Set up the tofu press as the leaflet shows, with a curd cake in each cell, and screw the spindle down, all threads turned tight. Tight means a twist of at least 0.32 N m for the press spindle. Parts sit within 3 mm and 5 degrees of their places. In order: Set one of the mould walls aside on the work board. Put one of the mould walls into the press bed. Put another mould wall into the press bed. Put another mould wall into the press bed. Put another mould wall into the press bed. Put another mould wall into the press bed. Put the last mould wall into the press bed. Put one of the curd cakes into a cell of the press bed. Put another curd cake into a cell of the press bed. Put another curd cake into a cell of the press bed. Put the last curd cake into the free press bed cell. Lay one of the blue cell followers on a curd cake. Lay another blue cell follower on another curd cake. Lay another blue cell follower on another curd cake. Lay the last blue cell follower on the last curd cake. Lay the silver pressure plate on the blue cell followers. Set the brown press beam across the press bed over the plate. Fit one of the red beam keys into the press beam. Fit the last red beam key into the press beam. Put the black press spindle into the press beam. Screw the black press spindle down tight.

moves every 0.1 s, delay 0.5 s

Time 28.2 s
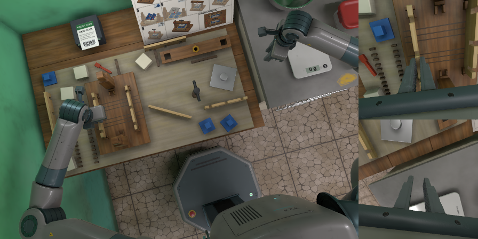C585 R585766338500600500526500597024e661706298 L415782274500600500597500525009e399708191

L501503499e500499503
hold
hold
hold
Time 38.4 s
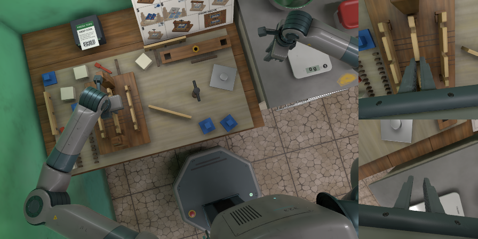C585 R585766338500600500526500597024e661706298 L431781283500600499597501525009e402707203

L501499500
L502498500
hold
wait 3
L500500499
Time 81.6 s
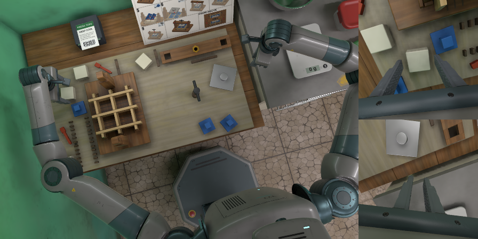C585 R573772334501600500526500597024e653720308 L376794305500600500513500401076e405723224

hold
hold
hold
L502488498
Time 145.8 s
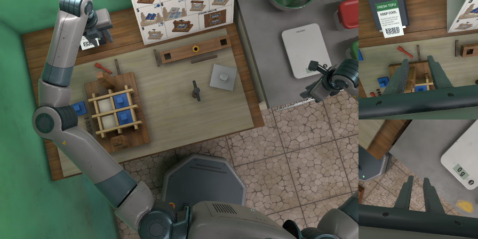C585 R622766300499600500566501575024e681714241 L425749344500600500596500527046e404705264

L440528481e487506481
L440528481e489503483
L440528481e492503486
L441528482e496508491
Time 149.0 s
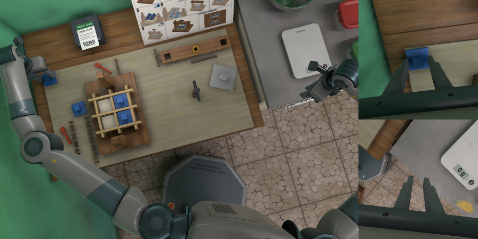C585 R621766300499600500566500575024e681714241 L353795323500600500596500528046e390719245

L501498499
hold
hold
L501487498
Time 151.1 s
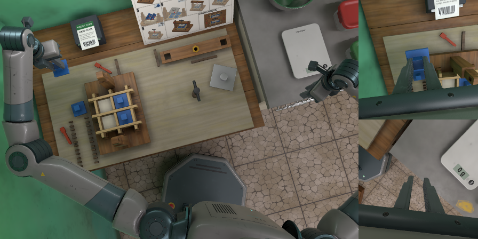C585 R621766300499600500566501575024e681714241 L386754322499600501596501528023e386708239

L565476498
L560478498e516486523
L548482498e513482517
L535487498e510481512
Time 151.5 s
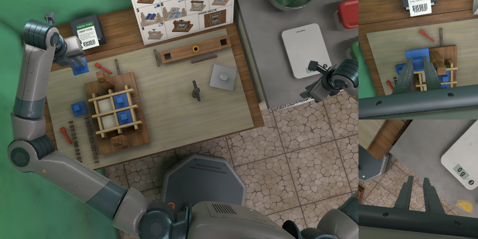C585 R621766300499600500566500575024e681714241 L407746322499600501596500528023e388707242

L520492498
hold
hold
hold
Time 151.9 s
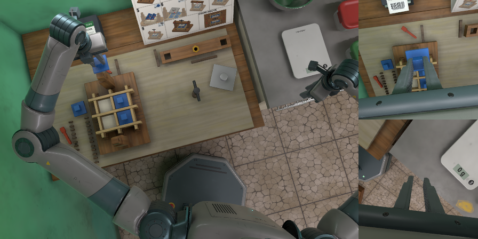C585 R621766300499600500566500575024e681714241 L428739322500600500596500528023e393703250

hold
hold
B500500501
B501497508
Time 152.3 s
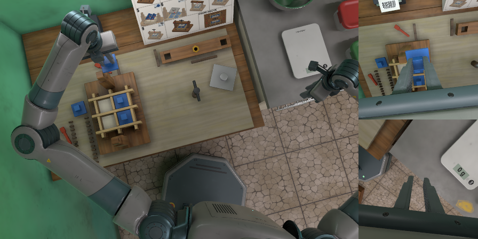C585 R621766300499600500566500575024e681713241 L435737322500600500596500528023e395699252

B503492522
L501498499 B506486538
B508481553
B510477564
B511475571
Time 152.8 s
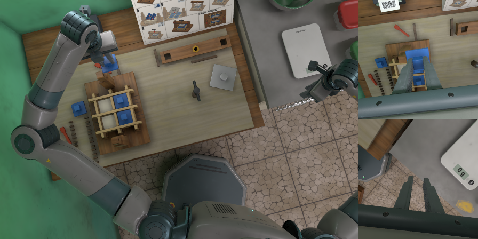C585 R621766301499600500566500575024e681714241 L434737321500600500596500528023e395699252

B512474574
B512474574
B511476570
B509479561
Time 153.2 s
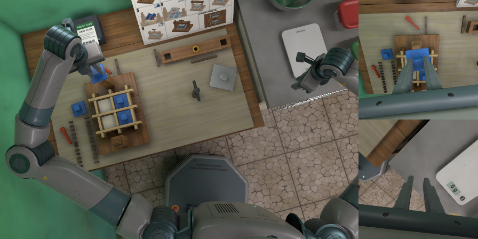C585 R611766311499600500557500582024e678714256 L423737310500600500592500539023e392699239

B507483549
B505488534
B503494518
hold
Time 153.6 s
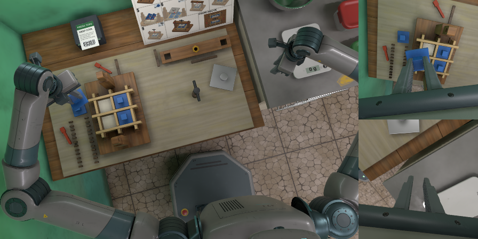C585 R590766326500600500538501592024e667714287 L406736286500600500582500557023e391699211

hold
hold
hold
hold
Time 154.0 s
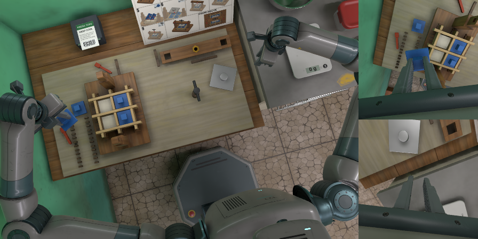C585 R575766333500600500526501596024e656713306 L398736270500600500574499567023e393699191

L506499504500503500500
L512502509500507500500
L520516517500512500500
L527532524500516500500
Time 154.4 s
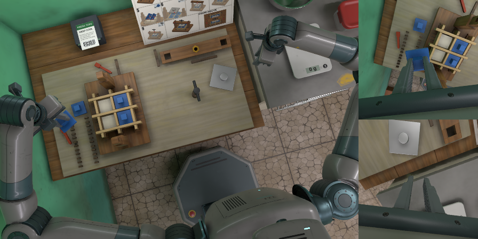C585 R575766333500600500526500597024e655713307 L398736269500600500574500568023e393699189

L531545528500519500500
L533550530500520500500
L533551530501521500500
L533551529501520500500e507518528
L529552526501518500500e507519526
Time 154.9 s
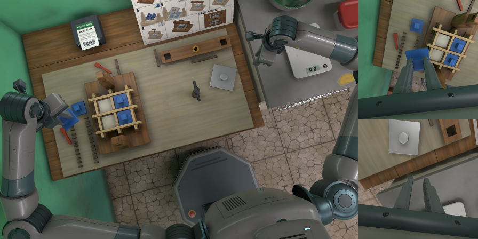C585 R575766334500600500526500597024e655713307 L401738272500600500578500563023e394699192

L524551521501515500500e507517523
L516543514501510500500
L509532507
L504518502
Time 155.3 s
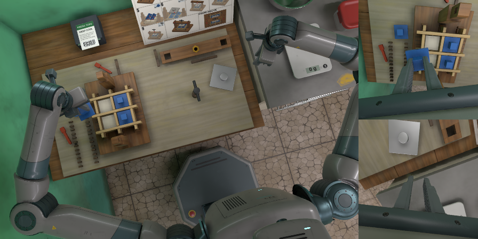C585 R575766334500600500526500597024e655714307 L411754282500600499590500544023e395704201

hold
hold
hold
hold
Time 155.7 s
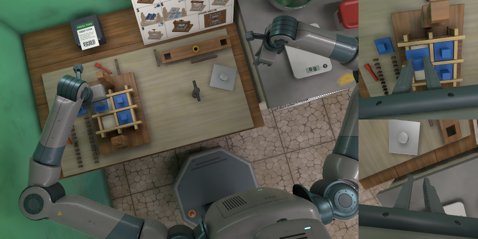C585 R575766334500600500526500597024e655713307 L419771290500600499596500526023e397710208

hold
hold
L500499498
L499499498
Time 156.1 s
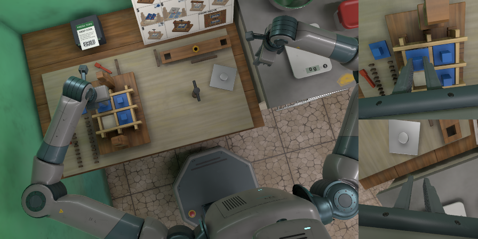C585 R575766334500600500526500597024e655713307 L420776291500600500597500525023e397712208

hold
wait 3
L501499499
L502500499
L502501499
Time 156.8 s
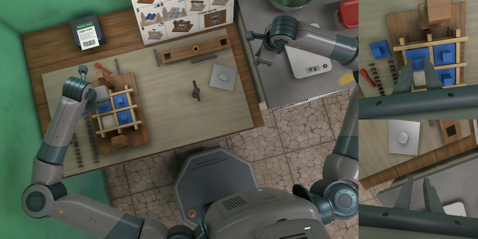C585 R575766334500600500526500597024e655713307 L420776291500600500597500525023e397712208

L502503499
L501504499
L501505499
L501505499
L501504499
L501504499
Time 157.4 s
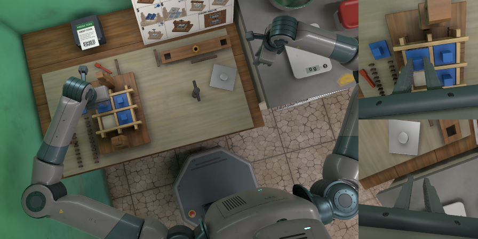C585 R575766334500600500526500597024e655713307 L420777291500600500597500525023e397712208

L501504499
L501505499
L501505499
L500504499
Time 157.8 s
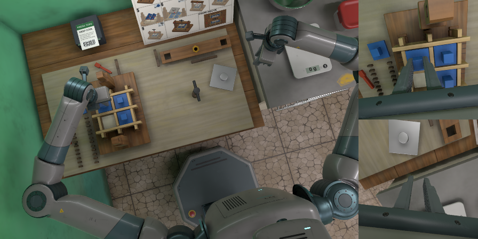C585 R575766334500600500526500597024e655713307 L420779290500600500597500525023e397713208

hold
hold
L501501499500500500514
L501501499500500500513
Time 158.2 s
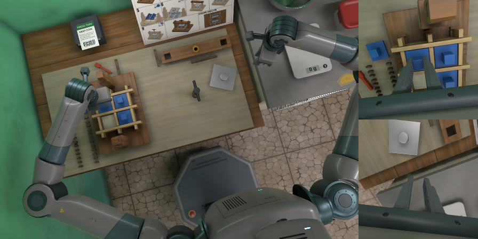C585 R575766334500600500526500597024e655713307 L420781290500600500597500525023e397714208

hold
hold
L501496499
L500488499
L497478499
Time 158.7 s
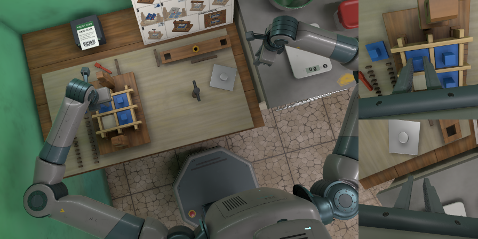C585 R575766334499600500526500597024e655713307 L420781290500600500597500525027e397714208

L488469499500499500505
L477466498
L463478497499497500500
L453496496499496500503
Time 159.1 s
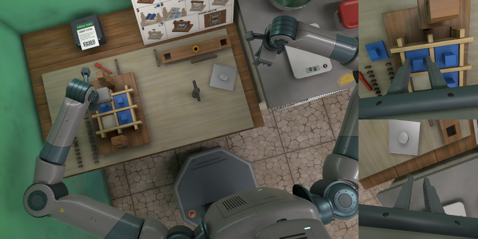C585 R575766334500600500526500597024e655713307 L420781290500600500597500525036e397715208

L446514496499496500500e498502494
L446523497500496500500
L450526497500497501500
L457526497501497501500
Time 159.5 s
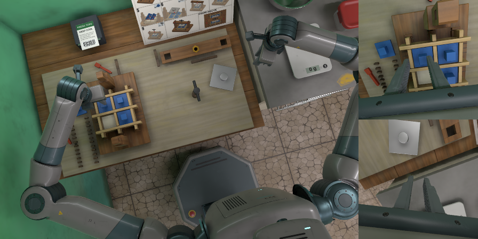C585 R575766334499600500526500597024e655713307 L415772290500600500597500526041e397712207

L470524497
L483520498501498501505
L494513499
L499505499
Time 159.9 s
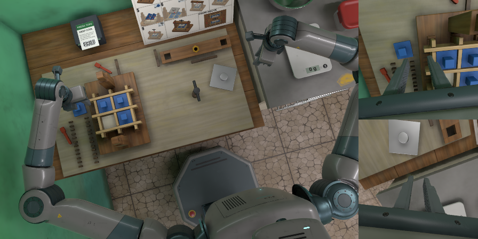C585 R575766334500600500526500597024e655714307 L398776290501600499595499530044e396712205

L501501499500500501500
L501499499500500501505
L501499499500500500505
L501499499500500500497
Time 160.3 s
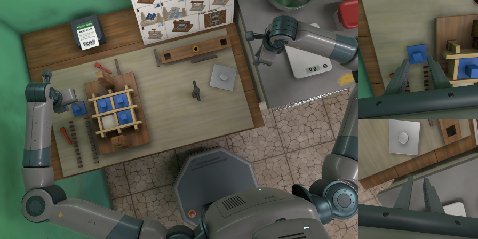C585 R575766334500600500526500597024e655714307 L388785289501600500595499533044e396715204

hold
hold
L501506499
L502514499
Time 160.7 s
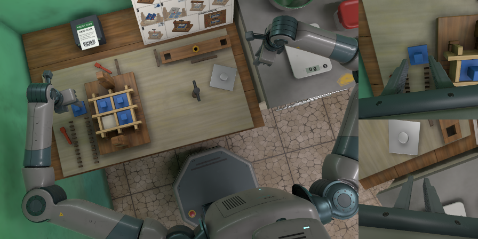C585 R575766334500600500526500597024e655714307 L387786289500600500594500533049e396715204

L502522499
L501524500
L501521499
L501516499
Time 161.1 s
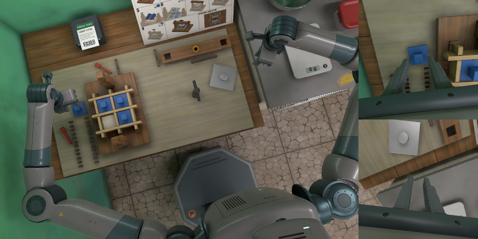C585 R575766334500600500526500597024e655714307 L387786289500600500594500533046e396716204

hold
hold
L501500500
L501499500500500501460
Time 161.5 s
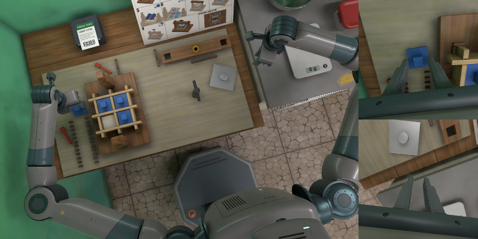C585 R575766334500600500526500597024e655714307 L388792289500600499594500533046e396718204

L501499500500500501460
L501498499500500500468
L501498499
hold
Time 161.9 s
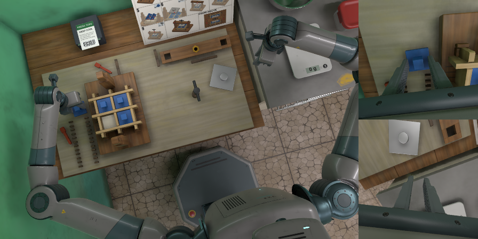C585 R575766334500600500526500597024e655714307 L387796289500600500594500533046e396720204

hold
hold
hold
L501487499
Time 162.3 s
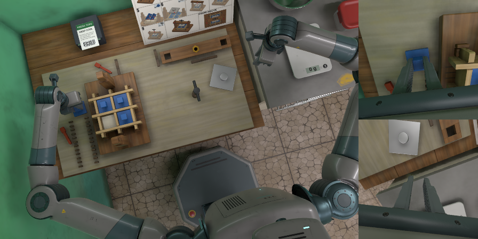C585 R575766334500600500526500597024e655714307 L388796289500600499594500533023e397720204

L502474499
L503455499
L506443497e499479501
L516438493500501500500e498477496
L528442488500502500500e496478492
L543456481500503500500e497483488
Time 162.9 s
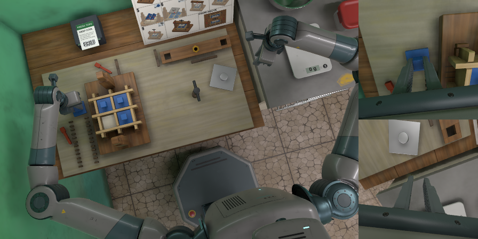C585 R575766334500600500526500597024e655714307 L387795289500600500594500533023e396720204

L554470477500503500500
L561486473499504500500
L564497473499504499500
L561508474499504499500
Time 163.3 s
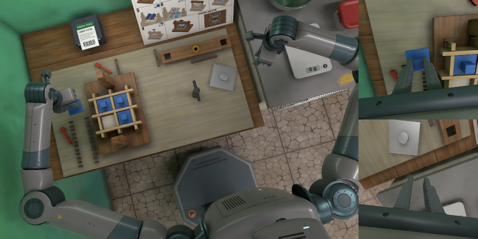C585 R575766334500600500526500597024e655714307 L390777288500600500595500532023e396714203

L554516477
L538522484500502499500
L522523491
L510517496500501499500
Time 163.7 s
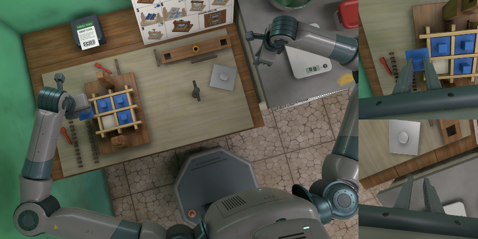C585 R575766334500600500526500597024e655714307 L407768281499600501596501529023e394709197

hold
hold
hold
hold
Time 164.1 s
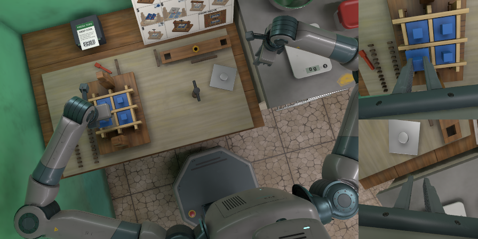C585 R575766334500600500526501597024e655714307 L423773274499600501597501526023e394711194

L501500499
L500501498500501500500
L500503498
L501503498
L501504499
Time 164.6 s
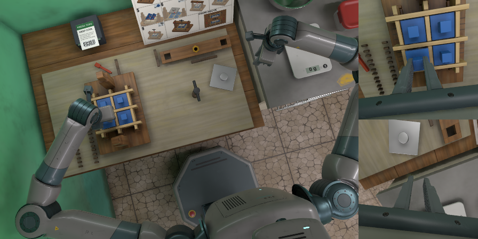C585 R575766334500600500526500597024e655714307 L425776273500600500597500525023e393713194

L501504499
L501505500
L501506499
L501499499
hold
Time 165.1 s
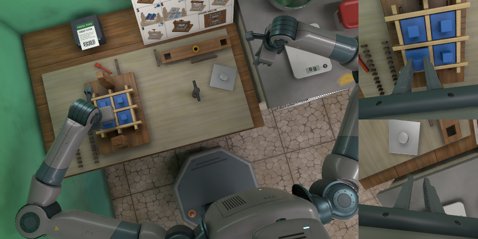C585 R575766334500600500526500597024e655714307 L424777273500600500597500524023e393713194

hold
hold
hold
hold
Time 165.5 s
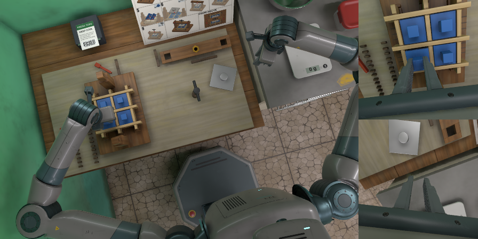C585 R575766333499600500526500597024e655714307 L424778273500600500597500524023e393713194

hold
L500496499
L500493499
hold
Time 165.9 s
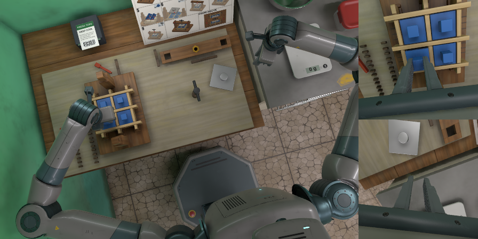C585 R575766334500600500526501597024e655714307 L424778273500600500597500524023e393714194

L501495499
hold
hold
hold
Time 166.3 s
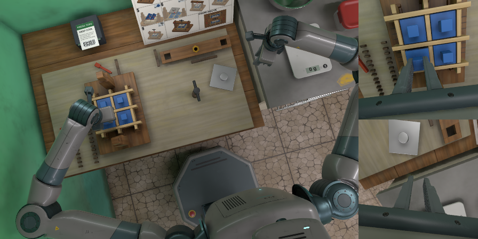C585 R575766334500600500526500597024e655714307 L424778273500600500597500524023e393714194

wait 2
L501499500
L501500501
L501502501
L501503500
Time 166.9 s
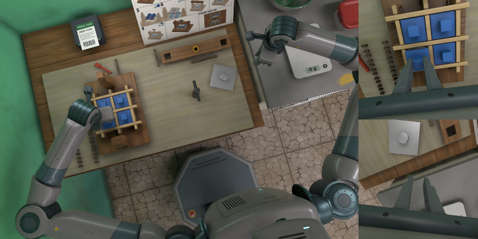C585 R575766334500600500526500597024e655714307 L424776273500600500597500524023e393713193

L501504499
L501504499
L501505499
L501505499
L501505499
L501505499
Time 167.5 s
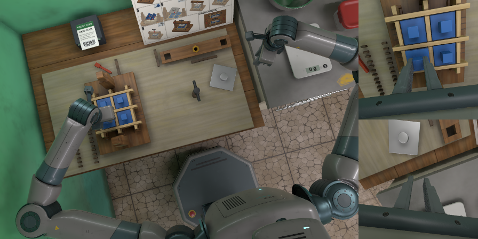C585 R575766334500600500526500597024e655714307 L424777274500600500597500524023e394713194

L501505499
L501504499
L501503499
hold
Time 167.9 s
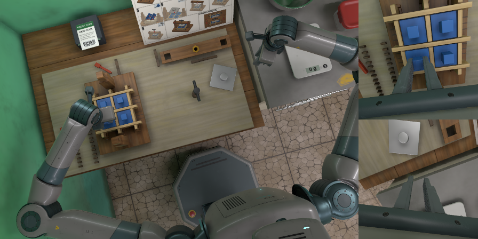C585 R575766334500600500526500597024e655714307 L424779274500600500597500524023e394714194

hold
L500500499500499500515
L500500499500499500513
hold
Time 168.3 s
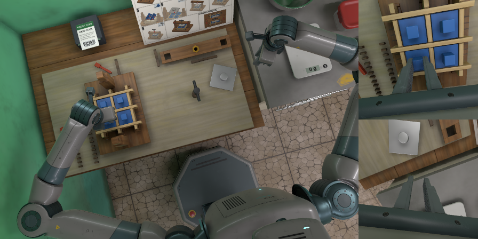C585 R575766334500600500526500597024e655714307 L424781273500600500597500524023e394715194

hold
R502499499 L501496499
R510499502 L503486500
R520499505 L505474501
R534499509 L516461506500500500504
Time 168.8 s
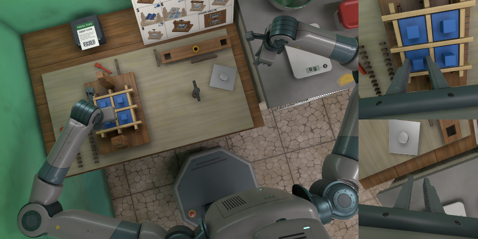C585 R575766334500600500526500597024e655714307 L424782273500600500597500525036e394715194

R543499512 L529455511500500500503
R548499514 L544463518e510486540
R546500513 L556477523e515490549
R538500511 L563493525500499500500e518494554
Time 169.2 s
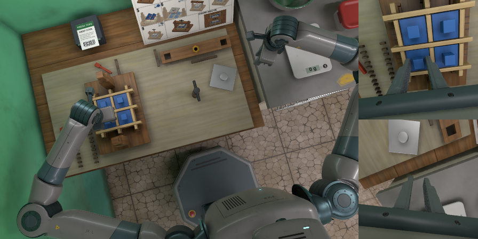C585 R576766334500600500526500597024e655714307 L424780273500600500597500525036e394715194

R527500507 L566501526500499500504
R515499504501500499500 L566504527
R507498501 L566505527500499499503
L566506526500499499500
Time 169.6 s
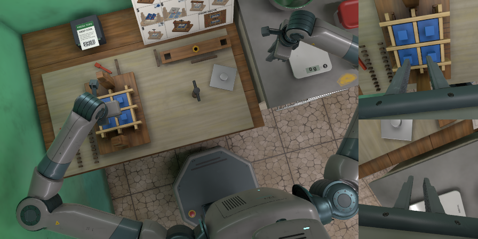C585 R590765338499600500526501597024e664714303 L434767278500600501597500525039e395711200

L566506526
L566505526500499500500e539502556
L566505526500499500504e542501554
L566505527e544501551
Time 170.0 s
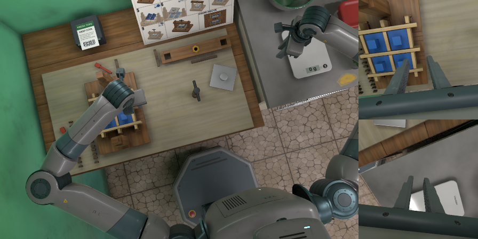C585 R598766341500600500526500597024e671714299 L456767287499600500597501526045e402709218

L566505526501499499500e548502549
L565505527501499499500
L565505527501499499504
L565506526
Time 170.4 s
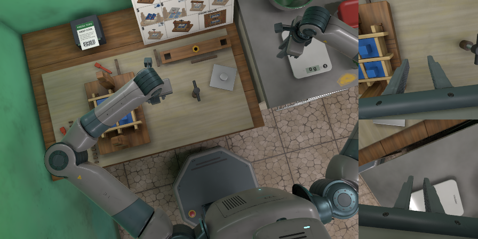C585 R599766341500600500526500597024e671714299 L478769296499600500596501527049e413710238

L565506526501499500500
L565505526
L565505526501499500504e561502531
L565507526501499499500e565502529
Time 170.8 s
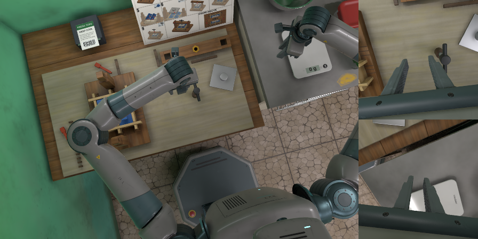C585 R599766341500600500526500597024e671714299 L500771305500600500596501528053e429710254

L563510525501499499500
L554521522501499499500
L543532517
L526536510
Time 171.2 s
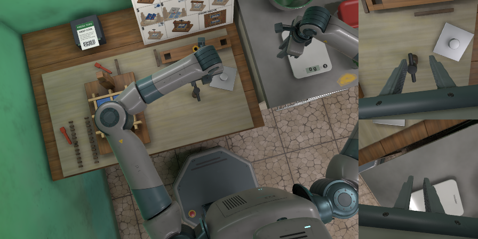C585 R599766341500600500526500597024e671714299 L522773314499600499596501529057e448712268

L512531505
L503519501
hold
hold
